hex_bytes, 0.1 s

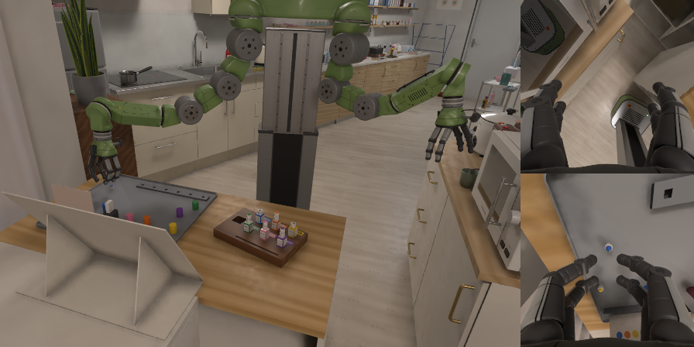R -555 610 1179, -4 99 -13, 90 -2 -43, 28, tips 19 -22 147, 18 22 147, -18 22 146, -18 -22 147. L 635 418 1071, 14 98 -15, -91 6 -41, 126, tips 18 74 147, 18 -74 147, -18 -74 147, -18 74 147. Base. Camera 672, 2 43 90, 100 -4 0

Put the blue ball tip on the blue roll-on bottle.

80280281A800800800C84800800800800800800800800800800800800800800800800800800000800800800800800800800800800800800800800800800
